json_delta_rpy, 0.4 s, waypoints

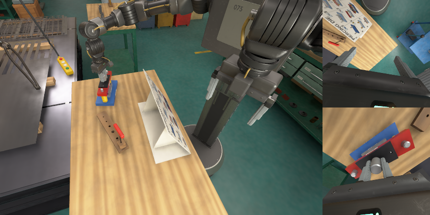R 475 -592 983, 0 0 -100, 89 45 0, 28. L 510 132 1336, -1 0 -100, 0 100 0, 110. Base. Camera 844 169 1635, -52 -40 -76, -67 74 6

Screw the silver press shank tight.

{"right": {"position": {"x": -0.3, "y": -0.7, "z": 0.0}, "rotation": {"roll": 0.0, "pitch": 0.0, "yaw": -16.7}, "grip": 0.23}, "left": {"position": {"x": 0.2, "y": 0.7, "z": 0.1}, "rotation": {"roll": 0.0, "pitch": 0.0, "yaw": 0.5}}}
